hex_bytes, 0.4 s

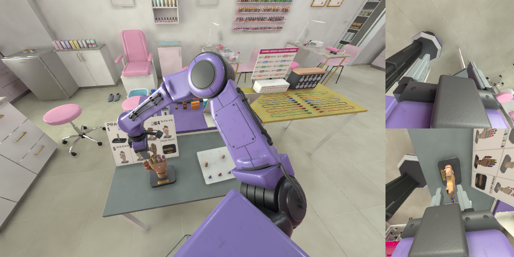R -224 529 360, 1 100 0, -22 0 98, 36. L -493 431 -191, 0 100 0, -75 0 66, 94. Head -42 45. Camera 800, 0 71 71, 100 0 0

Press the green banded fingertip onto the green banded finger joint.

54C82B7058008008009EE800800800800800800000800800
